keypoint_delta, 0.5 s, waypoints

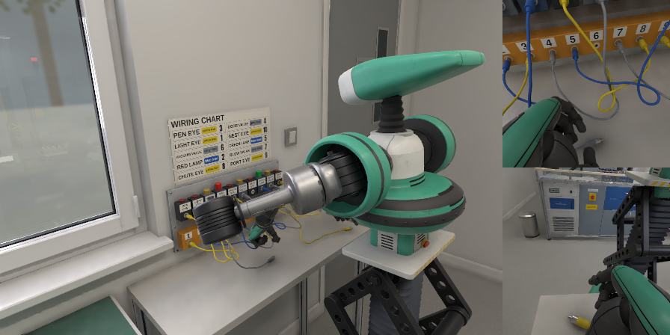R 398 604 1273, 50 85 18, 34 0 -94, 71, tips 15 -12 123, 15 104 124, 6 44 74, -10 40 66, -21 39 60. L 45 584 1047, 46 87 21, 77 -27 -58, 12, tips 18 -27 107, 17 -66 108, 6 -43 74, -10 -40 66, -22 -39 59. Base. Camera 666, -1 27 96, 100 5 0

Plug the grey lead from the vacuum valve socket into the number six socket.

R500500500498500504502500496t500500500i500502499m500500500r500500500l500500500 L511551493488501529487486545t500500500i500500500m500500500r500500500l500500500 B500500500
